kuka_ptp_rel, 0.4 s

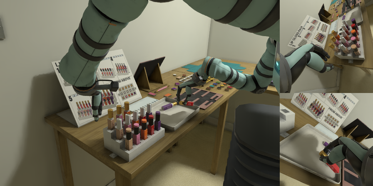R joints 8 35 -22 134 44 -111 103, 392 -212 79, 6 20 -98, 92 -40 -2, 12, tips 13 26 104, 17 51 106, 4 52 106. L joints 113 54 -135 83 -9 32 93, 566 193 174, 0 0 -100, -46 89 0, 21, tips 13 -22 104, 18 -56 105, 4 -56 105. Torso joints 265. Base. Camera 224 652 466, 37 -85 -37, -92 -40 0

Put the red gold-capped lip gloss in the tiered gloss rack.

R: PTP_REL {A1 -1.71, A2 1.83, A3 6.25, A4 1.03, A5 3.20, A6 16.51, A7 -2.89}
R: GRIP(0.0)
L: PTP_REL {A1 0.10, A2 0.03, A3 -0.04, A4 0.09, A5 -0.01, A6 -0.04, A7 0.06}
L: GRIP(21.6)
